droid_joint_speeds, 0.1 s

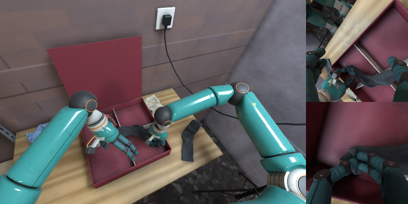R joints 128 50 -92 103 95 -74 57, 505 -38 760, 6 3 -100, 92 38 7, 0, tips 0 -6 142, 12 8 144, -12 9 145. L joints 121 67 -66 92 122 -101 -86, 486 144 906, -31 -22 -93, 76 54 -38, 120, tips 0 70 145, 12 -68 146, -12 -68 146. Torso joints 301. Base. Camera 252 190 1447, 53 -39 -75, -51 -85 8

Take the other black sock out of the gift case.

[0.00, 0.00, 0.00, 0.00, 0.00, 0.00, 0.00, 1.00, 0.000, 0.000, 0.000, 0.000, 0.000, 0.000, 0.000, 0.000, 0.000, 0.00, 0.00, 0.00, 0.00, 0.00, 0.00, 0.00, 0.05, 0.000, 0.000, 0.000, 0.000, 0.000, 0.000, 0.000, 0.000, 0.000, 0.000, 0.000, 0.000, 0.00]
